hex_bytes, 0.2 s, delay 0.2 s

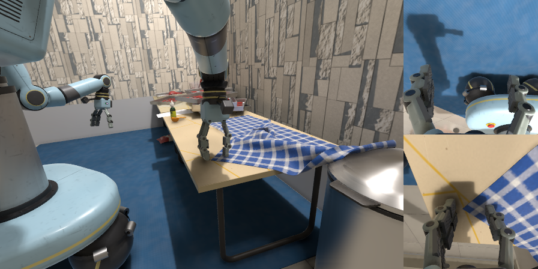R 21 235 512, -4 98 -17, 95 9 29, 47. L -531 263 1000, -11 97 -21, 88 0 -48, 104. Camera 582, -2 32 95, 100 7 0

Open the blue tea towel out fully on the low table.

80480A82280080080091F8007FF800800800800000
